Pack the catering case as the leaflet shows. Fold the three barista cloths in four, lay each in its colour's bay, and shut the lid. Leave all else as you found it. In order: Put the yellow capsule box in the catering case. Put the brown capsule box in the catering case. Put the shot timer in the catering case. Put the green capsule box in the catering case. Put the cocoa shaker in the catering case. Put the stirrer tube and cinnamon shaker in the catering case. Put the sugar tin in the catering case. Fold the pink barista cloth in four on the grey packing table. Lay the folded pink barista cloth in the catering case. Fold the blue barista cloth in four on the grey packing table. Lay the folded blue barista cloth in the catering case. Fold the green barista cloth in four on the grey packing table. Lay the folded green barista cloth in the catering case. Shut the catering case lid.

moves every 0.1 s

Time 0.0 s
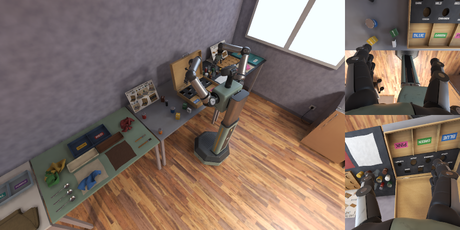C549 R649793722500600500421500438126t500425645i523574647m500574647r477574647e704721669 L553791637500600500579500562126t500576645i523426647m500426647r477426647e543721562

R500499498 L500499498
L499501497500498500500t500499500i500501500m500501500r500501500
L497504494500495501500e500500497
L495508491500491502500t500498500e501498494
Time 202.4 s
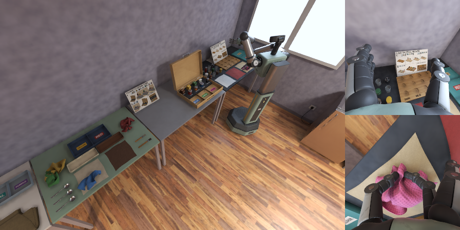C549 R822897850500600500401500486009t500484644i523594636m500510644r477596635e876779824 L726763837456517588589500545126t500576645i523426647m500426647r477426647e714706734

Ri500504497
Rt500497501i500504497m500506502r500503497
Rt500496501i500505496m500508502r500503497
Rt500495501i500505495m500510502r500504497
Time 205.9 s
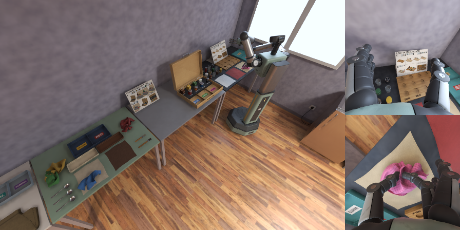C549 R821884852500600500401500486000t500488643i523577645m500505643r477578645e877773824 L726763837456517588589500545126t500576645i523426647m500426647r477426647e714706734

R499483501
R499484501
R499486501e497491500
R499490500e497492500
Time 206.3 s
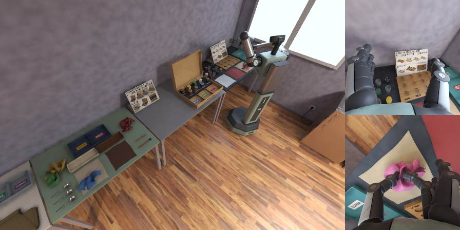C549 R821878853500600500401500486000t500488643i523577645m500505643r477578645e878769823 L726763837456517588589500545126t500576645i523426647m500426647r477426647e714706734

R500493500
hold
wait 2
R500499498
hold
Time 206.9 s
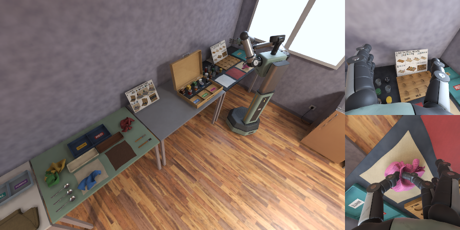C549 R821877853500600500401500486000t500488643i523577645m500505643r477578645e878767823 L726763837456517588589500545126t500576645i523426647m500426647r477426647e714706734

hold
hold
hold
R500492500
R499485500
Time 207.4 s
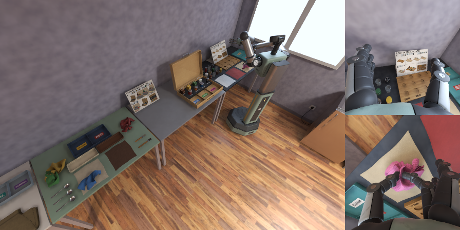C549 R820875853500600500401500486000t500488643i523577645m500505643r477578645e878767823 L726763837456517588589500545126t500576645i523426647m500426647r477426647e714706734

R498477500
R497472501
R497469502
R496468503
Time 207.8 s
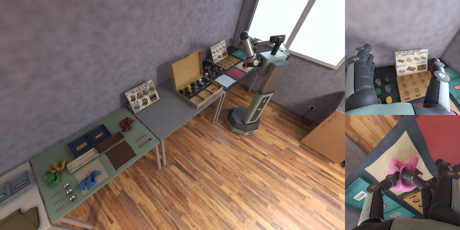C549 R819863854500600500401500486000t500488643i523577645m500505643r477578645e879761822 L726763837456517588589500545126t500576645i523426647m500426647r477426647e714706734

R497469504
R498470504e495483496
R497469503e495482495
R496469501e495484496
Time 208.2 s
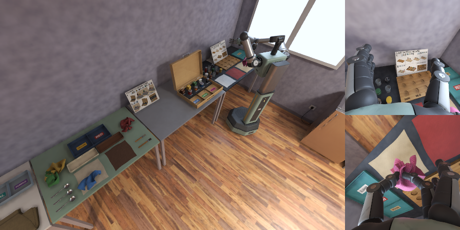C549 R818850856500600500401500486000t500488643i523577645m500505643r477578645e878753820 L726763837456517588589500545126t500576645i523426647m500426647r477426647e714707734

R495468500e494484496
R495470499e494484496
R496470497e493479493
R497469496e494476491
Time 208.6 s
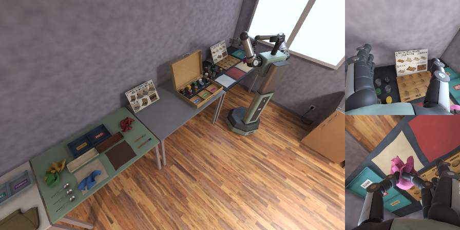C549 R816837855500600500401500486000t500488643i523577645m500505643r477578645e877745818 L726763837456517588589500545126t500576645i523426647m500426647r477426647e714706734

R497470495e495481492
R496469494e493480491
R495469494e492477489
R495469494e492479490
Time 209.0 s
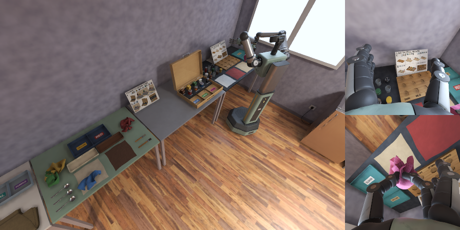C549 R814823853500600500401500486000t500488643i523577645m500505643r477578645e875735813 L726763837456517588589500545126t500576645i523426647m500426647r477426647e714706734

R496473494e493485492
R496477496e492486492
R497483497e492487492
R498489497e493490494
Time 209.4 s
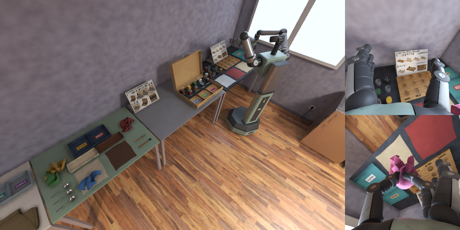C549 R812815852500600500401500486000t500488643i523577645m500505643r477578645e873728809 L726763837456517588589500545126t500576645i523426647m500426647r477426647e714706734

R499495497
R500498498
hold
hold
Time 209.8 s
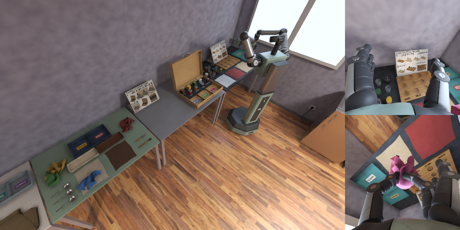C549 R812814852500600500401500486000t500488643i523577645m500505643r477578645e872727808 L726763837456517588589500545126t500576645i523426647m500426647r477426647e714706734

hold
hold
hold
R500498499 L501498498
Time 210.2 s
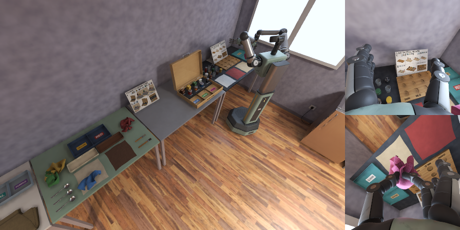C549 R812814852500600500401500486000t500488643i523577645m500505643r477578645e872727808 L726763837456517588589500545126t500576645i523426647m500426647r477426647e714706734

R500493499e498495500 L501493499e499496502
R501486499e498487500 L501486499e499488502
R501479498e498481501 L501479498e499482502
R501475498e498479500 L501475498e498480500
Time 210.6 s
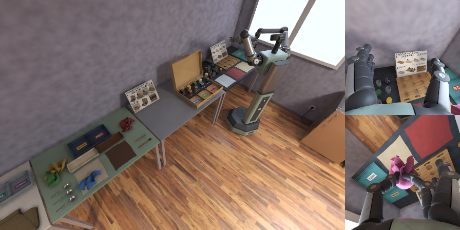C549 R812807852500600500401500486000t500488643i523577645m500505643r477578645e872721808 L726756837456517588589500545126t500576645i523426647m500426647r477426647e714701734

R500473498e497478500 L500473498e498480499
R500476499e497479500 L500476499e498480500
R500479499e498481501 L501479499e499481502
R501480499e498481501 L501480499e500481502
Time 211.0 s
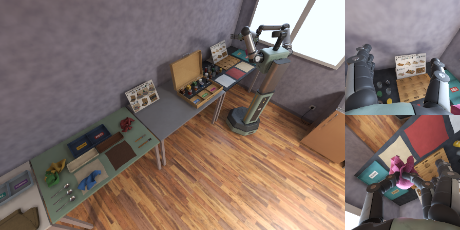C549 R812797852500600500401500486000t500488643i523577645m500505643r477578645e872712808 L726746837456517588589500545126t500576645i523426647m500426647r477426647e714692733

R501479499e498481501 L501479499e500481502
R501480499e498481501 L501480498e499481503
R501480498e498481501 L501480498e499481503
R501482498e498482502 L500482498e500481504
